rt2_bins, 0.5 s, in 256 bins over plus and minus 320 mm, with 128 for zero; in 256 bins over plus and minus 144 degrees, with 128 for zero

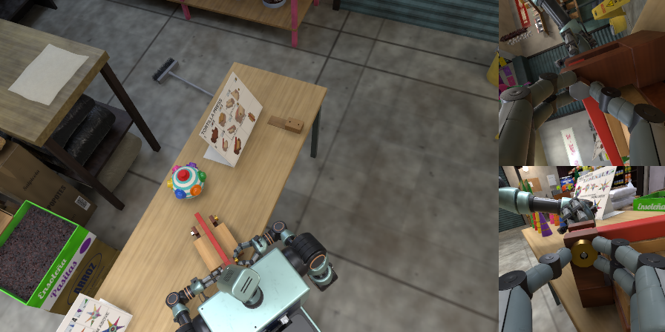R 316 -51 105, 5 100 0, 99 -5 -14, 21, tips 0 -19 145, 12 19 146, -12 19 147. L 323 49 102, -5 -100 0, 40 -1 -91, 14, tips 0 16 145, 12 -14 146, -12 -16 146. Base. Camera -167 3 1845, 43 -19 -88, -59 -80 -11

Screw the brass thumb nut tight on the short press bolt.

0 128 128 127 124 77 130 199 128 127 128 128 129 128 128 129 128 128 128 128 128 128 128 254 128 128 128 128 128 128 128 128 128 128 128 128
